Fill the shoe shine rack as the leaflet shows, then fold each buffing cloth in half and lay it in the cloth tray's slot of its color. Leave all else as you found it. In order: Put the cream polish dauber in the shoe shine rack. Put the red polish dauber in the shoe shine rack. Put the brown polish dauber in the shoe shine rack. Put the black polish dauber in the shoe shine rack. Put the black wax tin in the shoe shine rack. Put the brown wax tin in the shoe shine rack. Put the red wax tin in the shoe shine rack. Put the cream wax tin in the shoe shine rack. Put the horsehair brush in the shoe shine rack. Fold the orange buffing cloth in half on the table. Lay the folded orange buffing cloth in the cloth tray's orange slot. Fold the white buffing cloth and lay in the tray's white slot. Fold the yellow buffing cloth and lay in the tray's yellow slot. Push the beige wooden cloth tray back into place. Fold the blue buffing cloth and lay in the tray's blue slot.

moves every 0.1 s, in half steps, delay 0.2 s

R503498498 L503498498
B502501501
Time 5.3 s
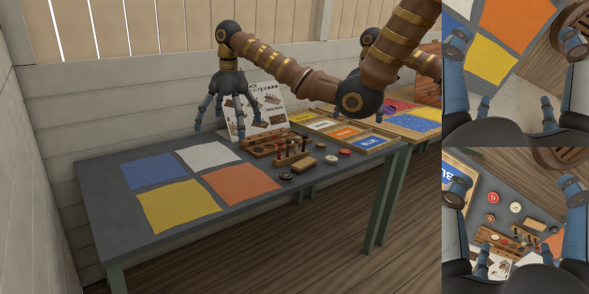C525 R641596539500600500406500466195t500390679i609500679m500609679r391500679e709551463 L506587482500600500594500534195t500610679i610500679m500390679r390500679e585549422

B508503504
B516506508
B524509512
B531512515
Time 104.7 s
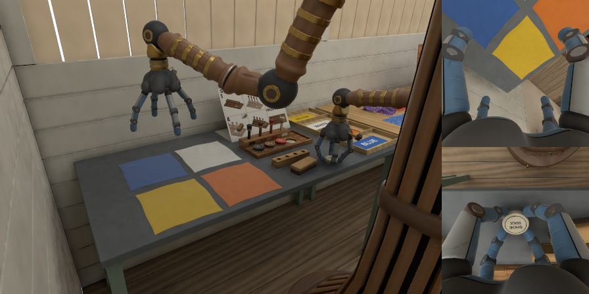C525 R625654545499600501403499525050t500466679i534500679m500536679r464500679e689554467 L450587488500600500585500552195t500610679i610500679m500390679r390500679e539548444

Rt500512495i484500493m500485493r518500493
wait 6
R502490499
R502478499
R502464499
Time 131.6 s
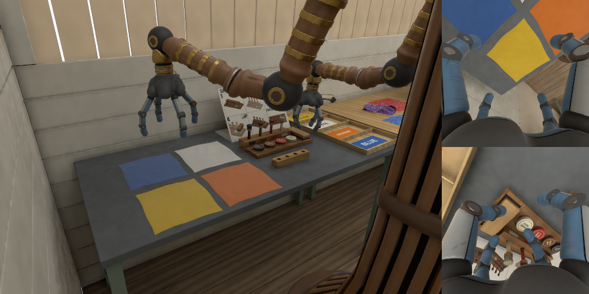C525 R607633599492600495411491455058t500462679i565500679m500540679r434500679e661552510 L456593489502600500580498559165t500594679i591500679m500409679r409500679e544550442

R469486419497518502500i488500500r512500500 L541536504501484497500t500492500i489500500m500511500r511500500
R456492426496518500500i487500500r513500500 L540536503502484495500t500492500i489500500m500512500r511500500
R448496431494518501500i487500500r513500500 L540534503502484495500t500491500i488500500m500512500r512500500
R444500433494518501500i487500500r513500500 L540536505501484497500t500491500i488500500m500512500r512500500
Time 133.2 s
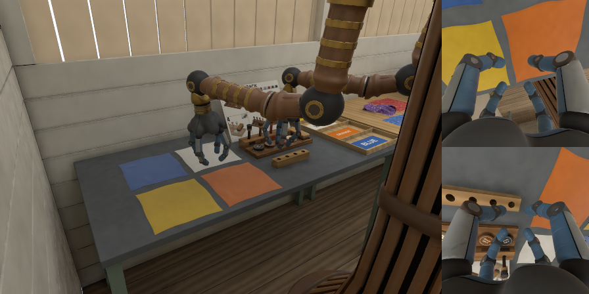C525 R559632538487599493401488510056t500462679i538500679m500538679r463500679e660554495 L491626494512599505540490591062t500542679i539500679m500461679r461500679e566556428

R441502439497518502500 L532544505503484496500t500498500
R444512440497516502500 L525546504501486497500i505500502m500495502r495500502
R445522443497512504500 L521548504501488497500t500498500
R456544454497506504500 L516550505
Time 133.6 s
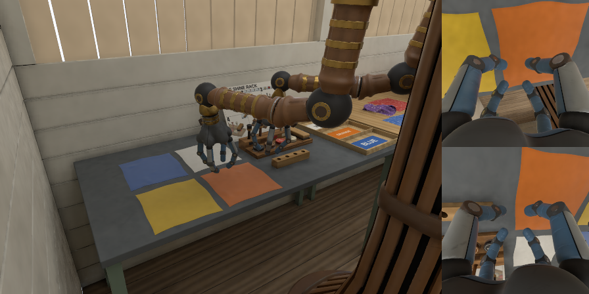C525 R545634525486599493404488524056t500462679i538500679m500538679r463500679e653553496 L498636496514599507529489595055t500538679i537500679m500464679r464500679e569556426

R469560469 L511550503
R484562484 L506544503
R495554491 L505534502
R501540497 L507520501
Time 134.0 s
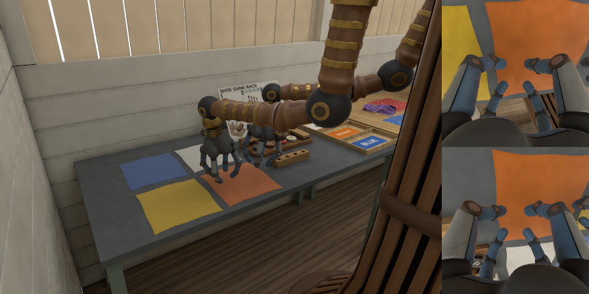C525 R537647517485599492405488527056t500462679i538500679m500538679r463500679e646551498 L500649497515598508526488596055t500538679i538500679m500463679r463500679e568556426

R503522501 L506510499501498502500
R503508501 L505504497
R504502500
hold
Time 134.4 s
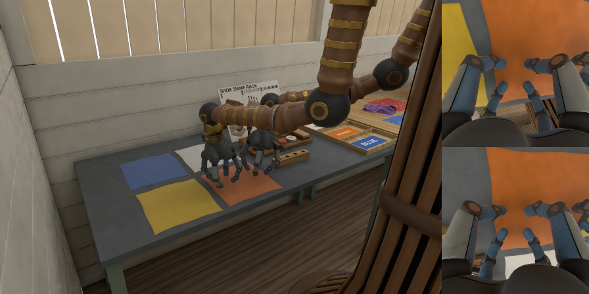C525 R537652517484598492405487527056t500462679i538500679m500538679r463500679e644551499 L501651497515599508526488596055t500538679i538500679m500463679r463500679e568556426

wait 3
L503498501
L504496500
hold
hold
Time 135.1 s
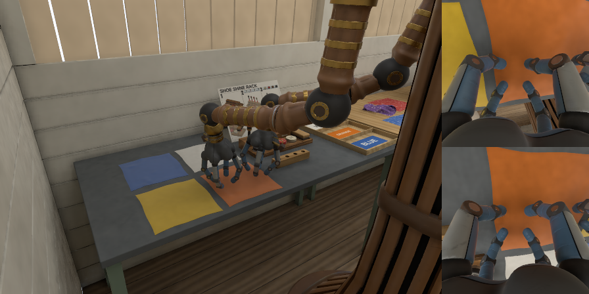C525 R537652517484598492405487527056t500462679i538500679m500538679r463500679e644551499 L501651497515599508526488596055t500538679i538500679m500463679r463500679e568556426

hold
R500500500 L502502499
R500502500 L502504499
R501504502 L500508500
R502504503 L500510500
